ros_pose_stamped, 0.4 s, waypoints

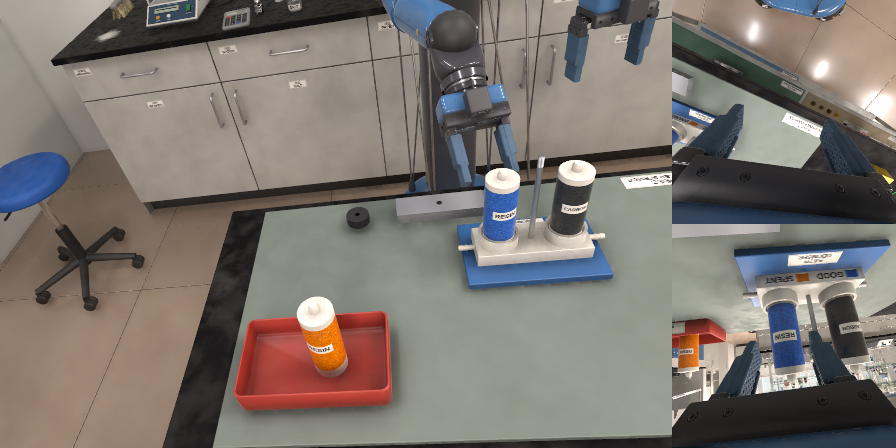R 624 -258 137, 78 -9 -62, 11 99 0, 59. L 518 -12 196, 0 0 -100, 0 100 0, 94. Camera 1149 -540 594, -74 7 -67, 24 96 -17
right_pose: {position: {x: 0.6239, y: -0.2582, z: 0.1368}, orientation: {x: 0.051, y: 0.899, z: -0.027, w: 0.435}}
right_gripper: {position: 0.0591}
left_pose: {position: {x: 0.5184, y: -0.0124, z: 0.1962}, orientation: {x: 0.000, y: -1.000, z: 0.000, w: 0.000}}
left_gripper: {position: 0.0940}

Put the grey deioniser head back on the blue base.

right_pose: {position: {x: 0.5709, y: -0.2670, z: 0.1210}, orientation: {x: -0.135, y: 0.940, z: -0.081, w: 0.302}}
left_pose: {position: {x: 0.5184, y: -0.0123, z: 0.1962}, orientation: {x: 0.000, y: -1.000, z: 0.000, w: 0.000}}
